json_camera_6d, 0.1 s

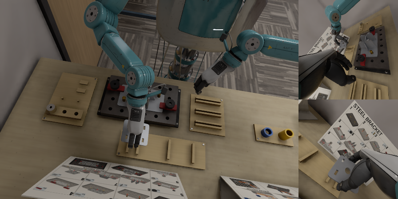R -46 119 709, -10 49 87, -13 86 -49, 75, tips 13 3 125, 21 94 126, 4 92 125. L 207 -49 757, -10 48 87, 79 -49 36, 26, tips 15 -26 124, 23 -67 125, 7 -67 125. Base. Camera 800, 10 -48 -87
{"right": {"position": [-0.046, 0.119, 0.709], "rotation": [0.986, 0.165, 0.020, -0.133, 0.859, -0.495], "gripper": 0.075, "thumb": [0.013, 0.003, 0.125], "index": [0.021, 0.094, 0.126], "middle": [0.004, 0.092, 0.125]}, "left": {"position": [0.207, -0.049, 0.757], "rotation": [-0.602, -0.726, 0.333, 0.793, -0.493, 0.358], "gripper": 0.026, "thumb": [0.015, -0.026, 0.124], "index": [0.023, -0.067, 0.125], "middle": [0.007, -0.067, 0.125]}, "base": [0.000, 0.000, 0.000]}

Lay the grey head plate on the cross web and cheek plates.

{"right": {"position": [-0.039, 0.070, 0.720], "rotation": [0.986, 0.164, 0.021, -0.133, 0.861, -0.491], "gripper": 0.060, "thumb": [0.017, 0.041, 0.121], "index": [0.020, 0.070, 0.126], "middle": [0.004, 0.079, 0.124]}, "left": {"position": [0.207, -0.049, 0.757], "rotation": [-0.604, -0.725, 0.332, 0.792, -0.495, 0.358], "gripper": 0.027, "thumb": [0.015, -0.026, 0.124], "index": [0.023, -0.068, 0.125], "middle": [0.007, -0.068, 0.125]}, "base": [0.000, 0.000, 0.000]}
